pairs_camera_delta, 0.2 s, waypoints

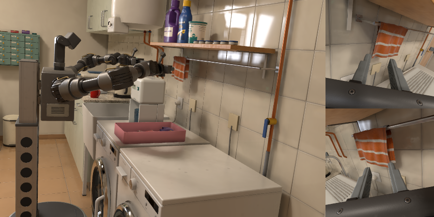R 40 -241 1922, 48 -12 87, 87 16 -46, 33. L -90 -326 2270, 93 14 -34, -36 14 -92, 34. Base. Camera 1375, 8 -98 -18

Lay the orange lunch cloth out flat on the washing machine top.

R: position x=+18 y=+9 z=+11 rotation rx=+1.3 ry=-3.7 rz=-1.2 | L: position x=+19 y=+8 z=+5 rotation rx=-0.8 ry=+4.1 rz=-0.3
